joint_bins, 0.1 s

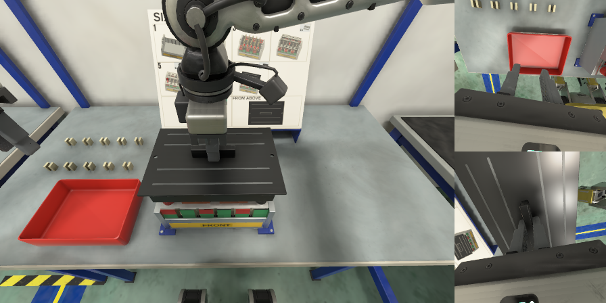R joints 117 11 -101 106 -66 78 -1, 336 25 183, 0 0 -100, -100 -1 0, 12. L joints 120 82 -97 123 -74 106 -147, 319 342 217, 0 0 -100, -17 -99 0, 36. Torso joints 409. Base. Head 0 49. Camera 118 0 429, 66 0 -75, 0 -100 0

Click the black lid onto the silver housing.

126 127 126 129 126 126 129 1 128 128 128 128 128 128 128 83 128 128 128 128 128 128
